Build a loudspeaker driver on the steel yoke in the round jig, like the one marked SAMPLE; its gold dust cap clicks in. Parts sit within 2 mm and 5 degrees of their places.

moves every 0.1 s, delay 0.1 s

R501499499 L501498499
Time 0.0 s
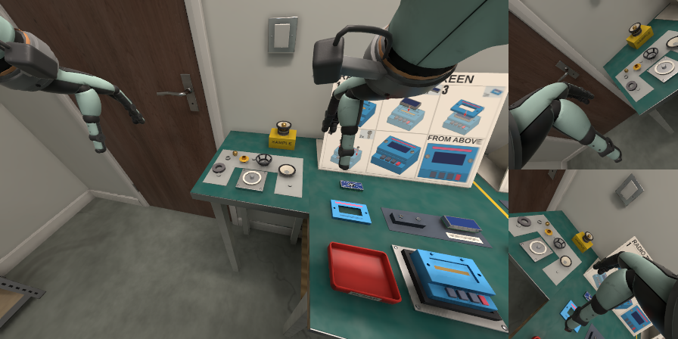C543 R530542302503600498510502599081t513490603i518589604m503589605e599505261 L441540319502600497494497400081t513510603i520411604m505410605e378528263

hold
Li501500500
Lm501500500
Li502500500m502500500
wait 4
L501499500i500501500
L507501507500502500500t500494501i500508501m500506500
L514504515500504500500t500489501m500512500
L520510524500505500500t500492501i500507501m500512500
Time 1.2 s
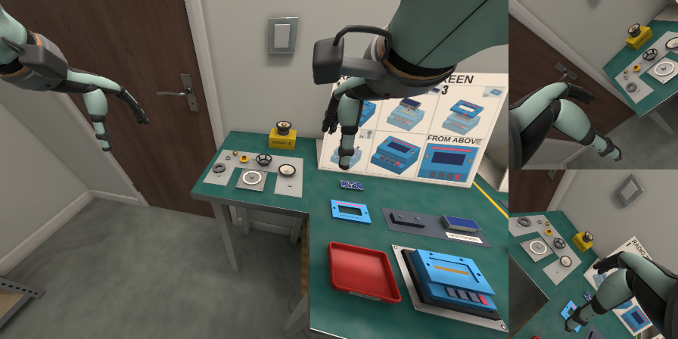C543 R530542302503600498510501599081t513490603i518589604m503589605e599505261 L443541323502600496491497400076t513505604i520418605m505416605e381530267

L523515530501506500500t500495500i500505500m500505500
L524521533501506500500t500499500i500501500
R500498498 L524526533501507500500t500489501i500505501m500504500
L524529531501508500500t500498500i500502500m500502500
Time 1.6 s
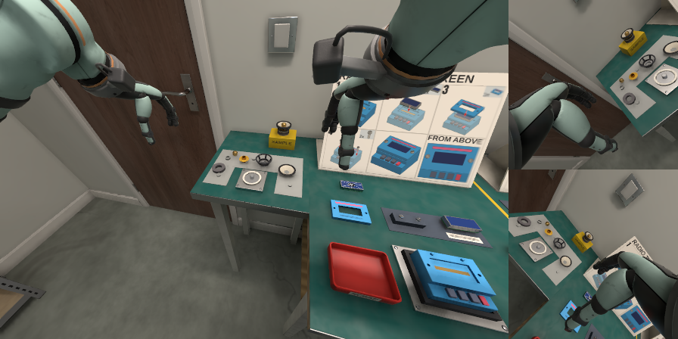C543 R530542302503600498510502599081t513490603i518589604m503589605e599505261 L453551337501600496482496402064t513499605i520422606m505422605e389538280

L523530529501507500500t500490500i500505500m500505500
L521532527501507500500t501480498i500510500m500510499
L519535524502508500500t500499500i500499500m500501500
L517538522502507499500t500509500m500496500e517534512
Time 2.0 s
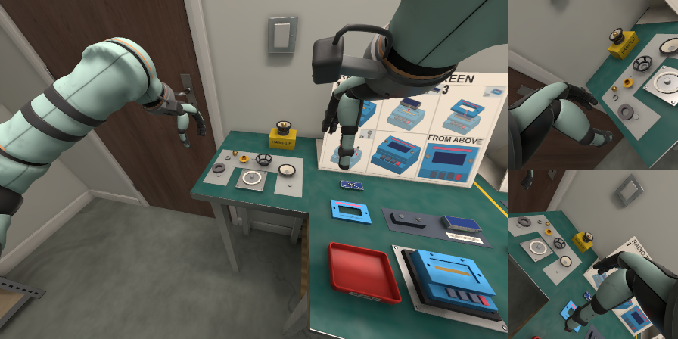C543 R530542302503600498510502599081t513490603i518589604m503589605e599505261 L463566349501600496470496405042t513484605i520429606m505430605e397549288

L514541521501506499500e517535510
L511542517501506500500
L509540513501505500500
L506534509501503500500
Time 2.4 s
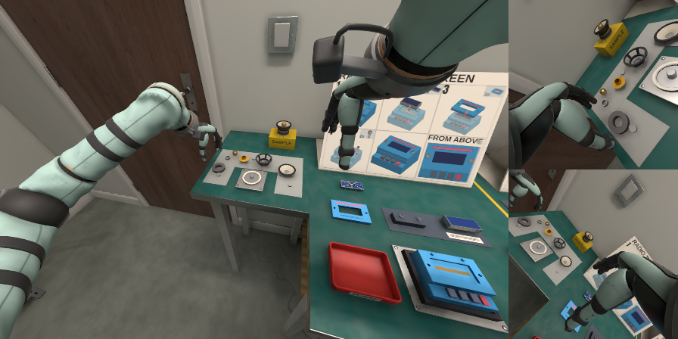C543 R530541302503600498510502599081t513490603i518589604m503589605e599505260 L468585357501600496462496408061t513498605i520424606m505424605e403562291

L503526505501502500500
L501514502
hold
L500499499
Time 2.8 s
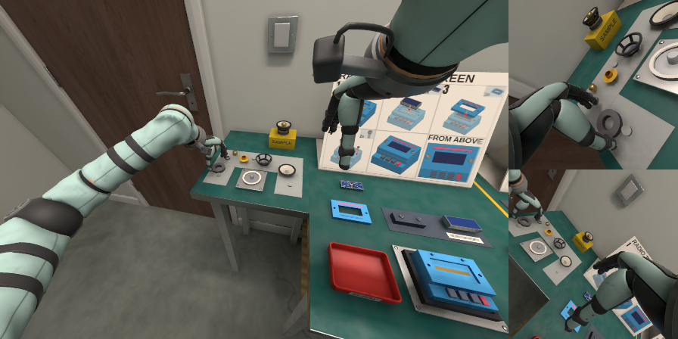C543 R530541302503600498510502599081t513490603i518589604m503589605e599505260 L468592359501600496460497408062t513498605i520424606m505424605e404567291

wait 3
L500497498
L501496497
hold
L500498499
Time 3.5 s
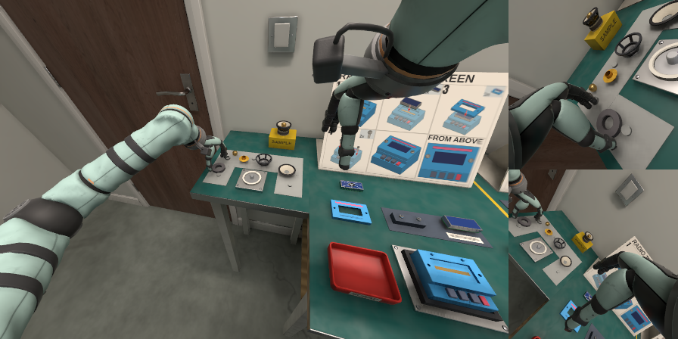C543 R530541302503600498510502599081t513490603i518589604m503589605e599505261 L469592359501600497460497408062t513498605i520424606m505424605e404566291

hold
L500498499
L500500498
L500503498
L500505498
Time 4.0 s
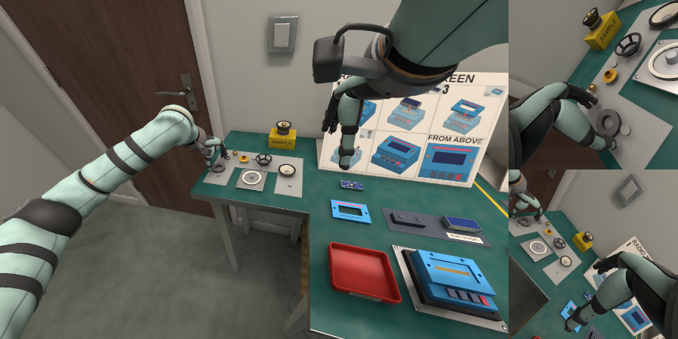C543 R530541302503600498510502599081t513490603i518589604m503589605e599505261 L468593359501600497460497408062t513498605i520424606m505424605e403567290

L501507498
L501507498
L500505498
L500502498
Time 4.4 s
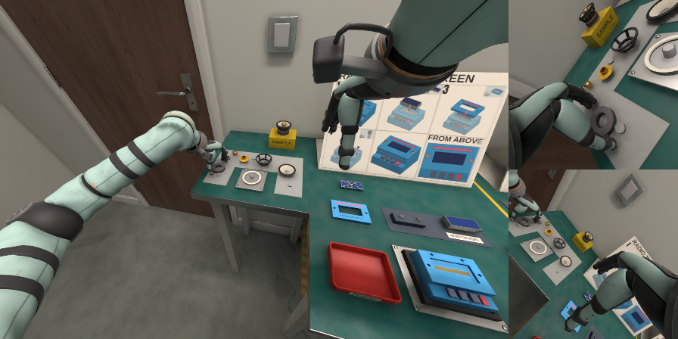C543 R530541302503600498510502599081t513490603i518589604m503589605e599505261 L469596358501600497460497408062t513498605i520424606m505424605e403569290

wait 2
Lm500502500
Lt500497499i500503499m500505500
hold
Lt500496500i500504500m500505500
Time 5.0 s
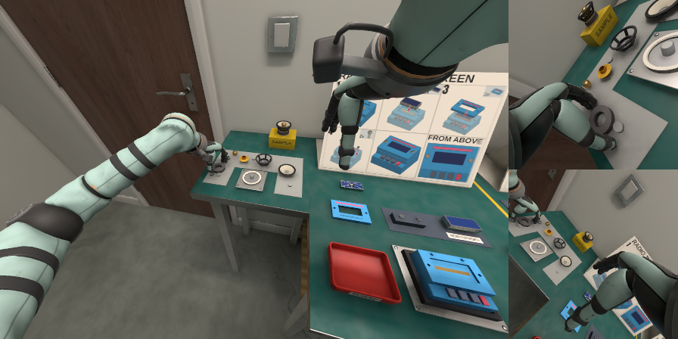C543 R530541302503600498510502599081t513490603i518589604m503589605e599505261 L469597358501600497460497408057t513496604i520426605m505427605e403569290

Lt500494500i500506500m500505500
Li500506500m500505500
Lt499495500i500505500m500505500
Lt499495500i500505500m500505500
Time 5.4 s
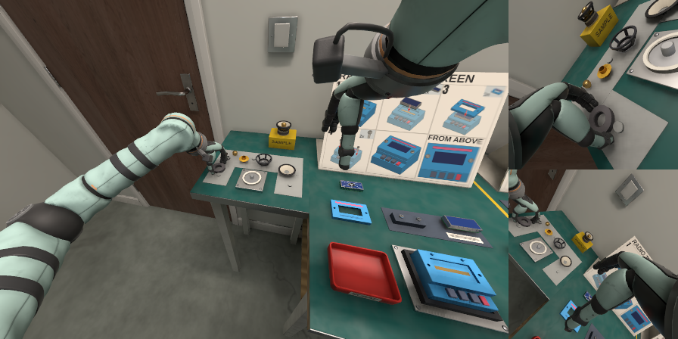C543 R530541302503600498510502599081t513490603i518589604m503589605e599505261 L469597358501600497460497408045t513491604i520432605m505433605e403569290

Li500505500m500505500
Lt500496500i500505500m500505500
Lt500499500i501500500m500501500
Lt501493499i500502500m500502499
L501498499t501488498i500504499m500504498
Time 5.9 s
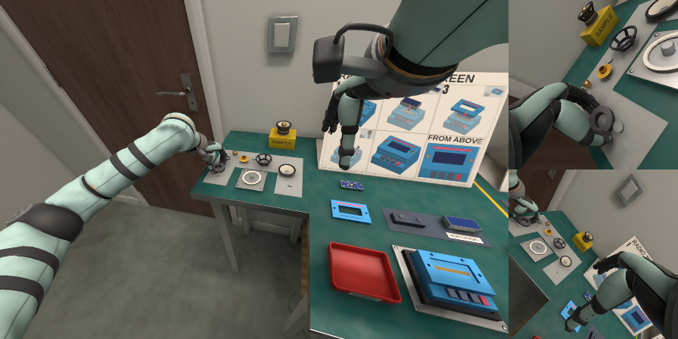C543 R530541302503600498510502599081t513490603i518589604m503589605e599505261 L469597358501600497460497408040t512489604i520435605m505436605e403569290

L501493499t501486498i499506499m500506498
L503485498
L513479493500499500500t501486498i499508499m500508498
L523477487500498500500
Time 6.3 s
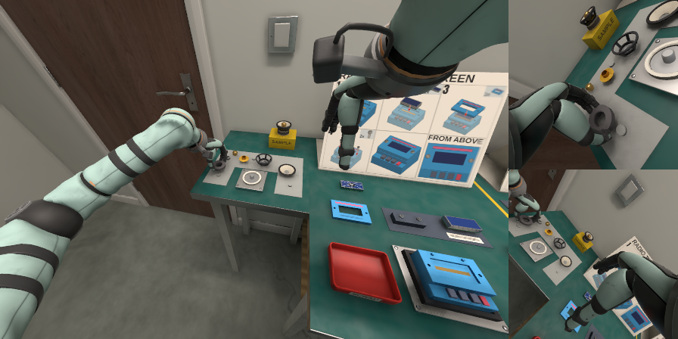C543 R530541302503600498510502599081t513490603i518589604m503589605e599505260 L471592357501600496461497408038t513487604i520436605m505437605e405566291

L533480482500497500500m500507499
L539486479500497500500
L542492477500497500500
L541497476500497500500
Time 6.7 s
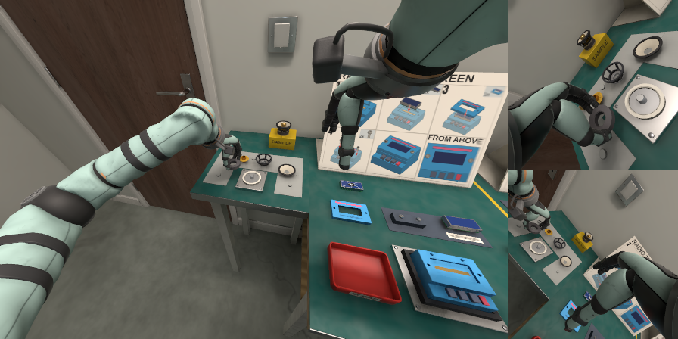C543 R530541302503600498510502599081t513490603i518589604m503589605e599505261 L487586349501600497465497406038t513487604i520436605m505437605e413562296

L532502480500497500500
L521506486
L510505492
L503500497500500499500
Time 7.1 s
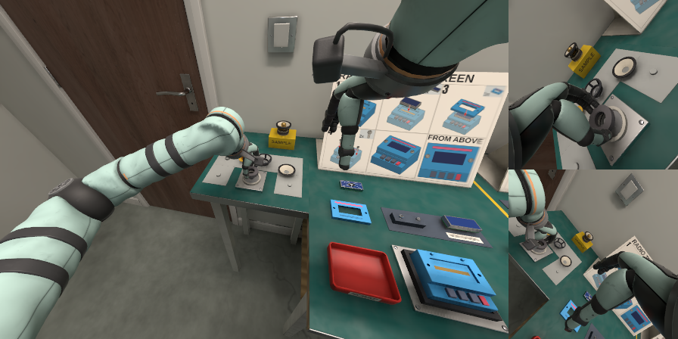C543 R530541302503600498510502599081t513490603i518589604m503589605e599505261 L497588343501600497468497405038t513487604i520436605m505437605e419562298

hold
hold
L498503499
L498507500
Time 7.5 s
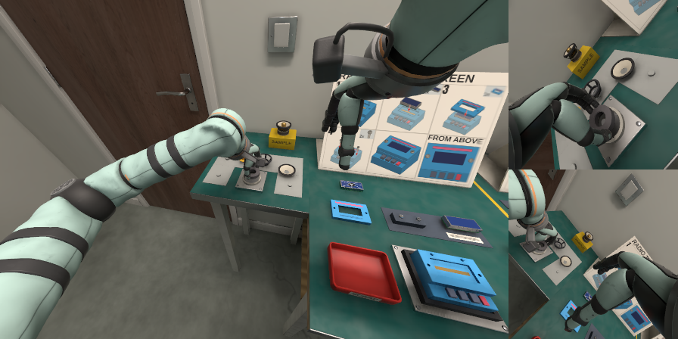C543 R530541302503600498510502599081t513490603i518589604m503589605e599505261 L497589343501600497468497405038t513487604i520436605m505437605e419563298

L498508500
L499506500
L500503499
hold
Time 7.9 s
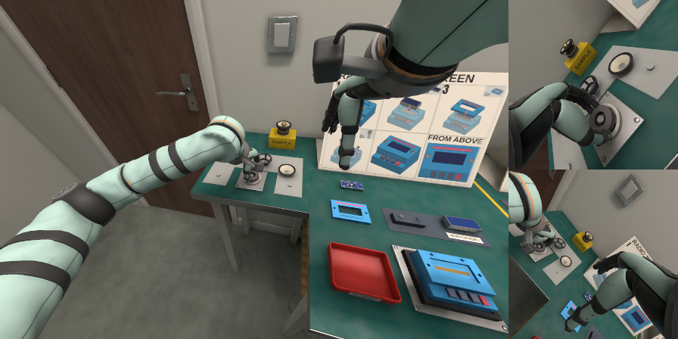C543 R530541302503600498510502599081t513490603i518589604m503589605e599505260 L497593343501600497468497405038t513487604i520436605m505437605e418565297

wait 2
Lt500493499i500504499m500503499
Lt500499500i500501500m500501500
Lt500501500i500499500m500499500
Lt500501500i500498500m500498500
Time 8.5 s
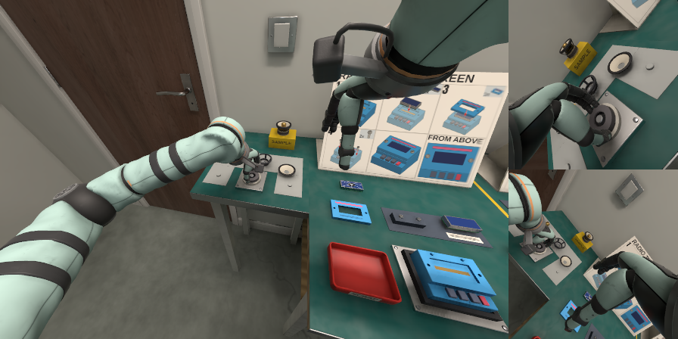C543 R530541302503600498510502599081t513490603i518589604m503589605e599505261 L497593343501600497468497405040t513488604i520436605m505437605e418565297

Lt500502500i500497500m500497500
Lt500502500i500497500m500497500
Lt500508500i500492500m500491500
Lt500512500i500487500m500486500
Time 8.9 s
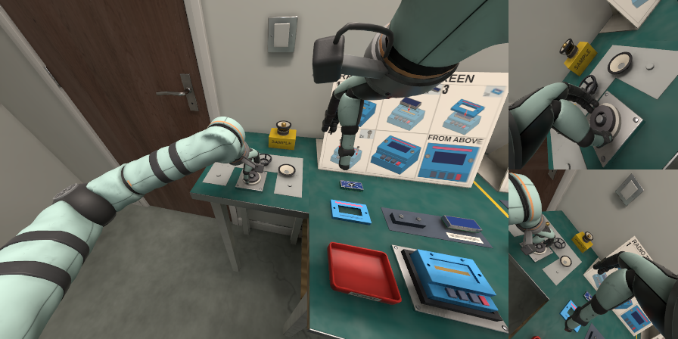C543 R530541302503600498510502599081t513490603i518589604m503589605e599505261 L497593343501600497468497405045t512490604i520432605m505433605e418565297

Lt500512500i500487500m500486500
hold
hold
hold
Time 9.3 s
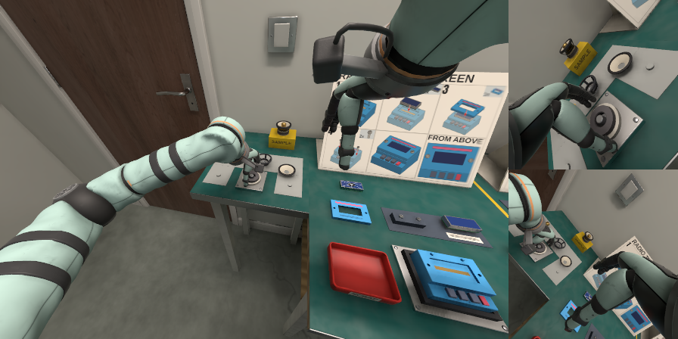C543 R530541302503600498510502599081t513490603i518589604m503589605e599505261 L497593343501600497468497405072t512503604i520419605m505419606e418565297

L502493503500499500500
L506482511500498500500
L513480522500496500500
L519488534501493500500
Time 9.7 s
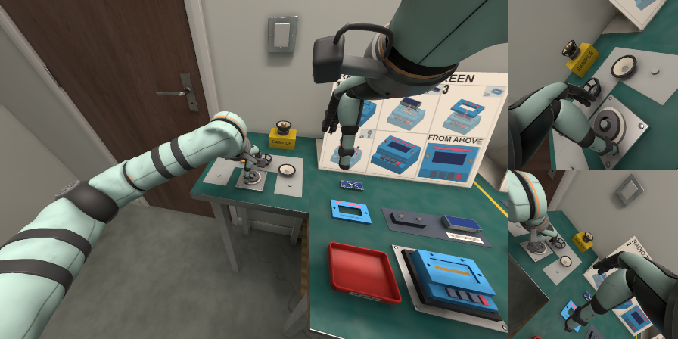C543 R530541302503600498510502599081t513490603i518589604m503589605e599505261 L499588347502600496470497405073t512504604i520418605m505418606e424562300

L520498537501493500500
L519506533501494500500
L513507522501496500500
L505503509
